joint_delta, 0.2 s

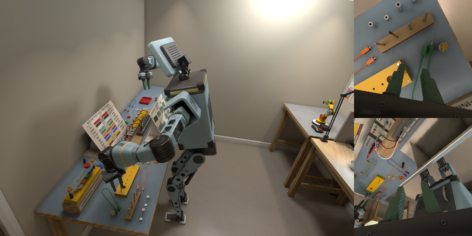R joints 123 51 -86 110 129 -92 -82, 371 -175 407, -27 33 -91, -57 -81 -12, 30. L joints 65 90 -71 101 83 -81 -30, 299 574 121, -23 8 -97, 66 75 -9, 30. Torso joints 476. Base. Camera -75 1257 995, 11 -86 -49, -98 -17 8

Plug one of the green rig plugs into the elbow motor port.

R500500500499500500499500 L480505490453495530497500 B500500500
